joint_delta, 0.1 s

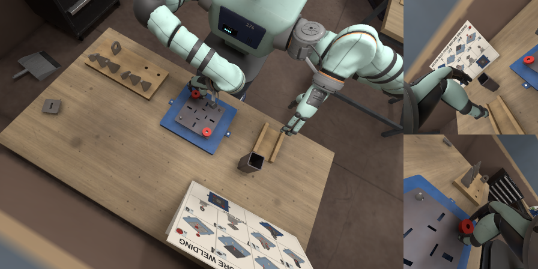R joints 121 26 -89 96 -127 146 -49, 428 -20 63, 0 0 -100, -12 -99 0, 21, tips 14 17 104, 11 65 105, 6 37 59. L joints 102 98 -46 128 130 -114 102, 449 276 242, 0 0 -100, -99 -13 0, 68, tips 13 1 104, 17 -79 105, 3 -80 105. Torso joints 141. Base. Camera 771 111 690, -32 -5 -95, -49 87 12

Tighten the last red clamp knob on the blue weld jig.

R500500500500500500500498t484503500i515497500m500500500 L500500500500500500500499t500500500i500500500m500499500 B500500500
